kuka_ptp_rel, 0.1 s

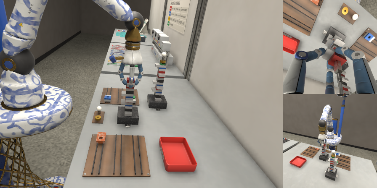R joints 4 17 13 106 -6 57 -80, 487 45 200, 2 -2 -100, -1 100 -2, 33, tips 0 -21 146, 22 12 146, -23 13 146. Torso joints 581. Base. Camera 441 -706 513, 12 89 -43, 99 -8 10

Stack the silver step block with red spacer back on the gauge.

PTP_REL {A1 -0.01, A2 0.05, A3 -0.01, A4 0.08, A5 -0.02, A6 -0.12, A7 0.02}
GRIP(17.4)
